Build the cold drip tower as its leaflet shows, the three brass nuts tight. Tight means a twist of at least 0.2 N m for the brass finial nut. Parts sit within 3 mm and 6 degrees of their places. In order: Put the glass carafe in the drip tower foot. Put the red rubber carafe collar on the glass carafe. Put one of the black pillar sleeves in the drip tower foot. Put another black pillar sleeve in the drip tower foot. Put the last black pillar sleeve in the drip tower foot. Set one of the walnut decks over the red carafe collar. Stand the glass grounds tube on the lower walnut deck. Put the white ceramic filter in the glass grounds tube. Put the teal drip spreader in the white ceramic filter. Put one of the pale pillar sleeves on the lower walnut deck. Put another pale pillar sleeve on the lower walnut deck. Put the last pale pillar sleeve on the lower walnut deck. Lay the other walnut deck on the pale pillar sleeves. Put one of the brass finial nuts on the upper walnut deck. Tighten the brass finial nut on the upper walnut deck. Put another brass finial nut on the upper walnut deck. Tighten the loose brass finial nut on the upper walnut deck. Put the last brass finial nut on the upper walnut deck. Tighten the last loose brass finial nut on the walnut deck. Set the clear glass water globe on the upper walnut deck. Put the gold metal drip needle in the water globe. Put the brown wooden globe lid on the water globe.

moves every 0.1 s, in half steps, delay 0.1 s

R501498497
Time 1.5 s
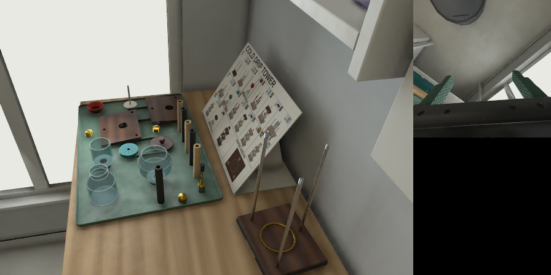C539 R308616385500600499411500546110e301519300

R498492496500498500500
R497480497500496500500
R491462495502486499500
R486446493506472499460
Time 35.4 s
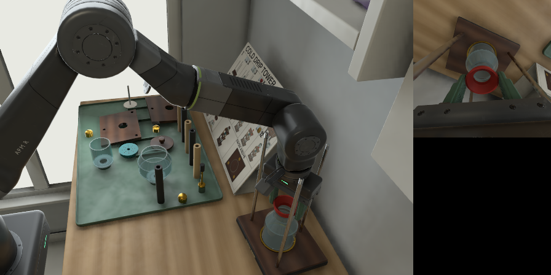C539 R550652376508599509426500567057e463549368

R498502501500472500500
R498500501500472500500
R497502499500472500500
R497502499500480500500
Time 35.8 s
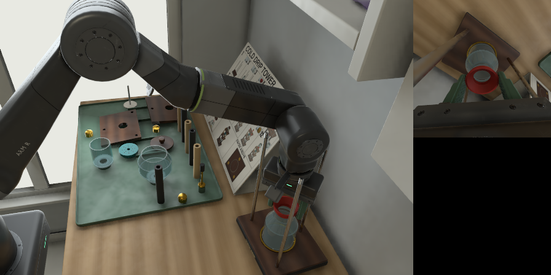C539 R550653376506599510412500547057e464550368

R497506499
R497508499500498500500
R496508502
R498504501
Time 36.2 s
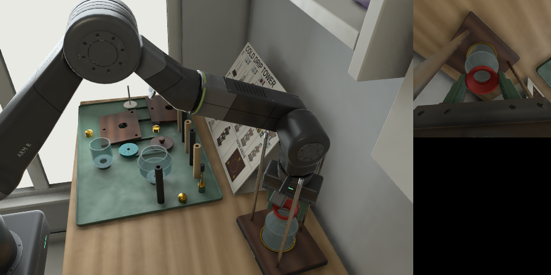C539 R550654376505599511410500544057e465551368

hold
hold
R497500499500500500514
R497500499500500500513
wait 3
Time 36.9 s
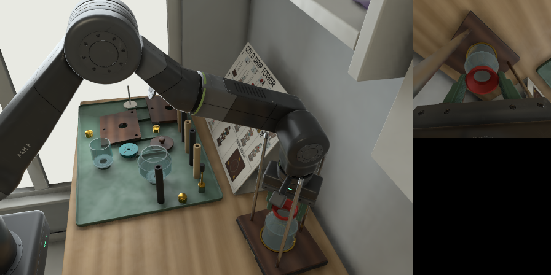C539 R550655376505599511410500544070e465551368

R498498501
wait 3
R497486497
R495470494
R489446490
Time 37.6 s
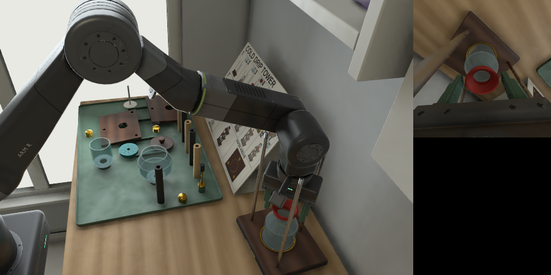C539 R550653376505599511410500544070e464550368

R482422489
R470402496
R460394505
R449402513503508503500
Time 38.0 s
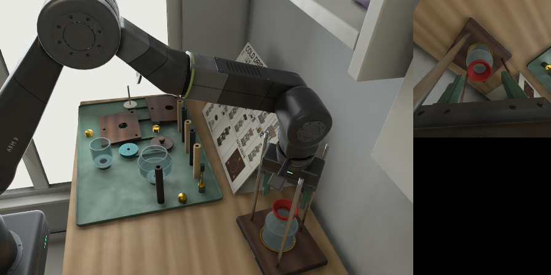C539 R546638374505599511410500544070e457543366

R439418515509520509500
R431442518513536518500
R426464521516550526466
R423484524520560533500
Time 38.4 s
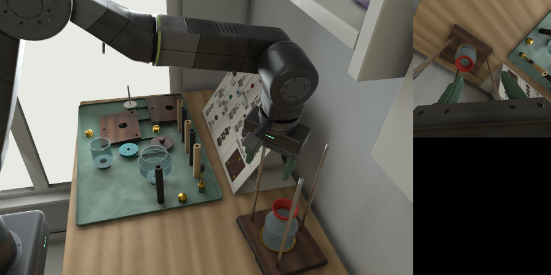C539 R532620378499599517421489560070e442532363

R419500524518566540500
R421512523517568547500
R423520524515568552500
R427530523512566559500
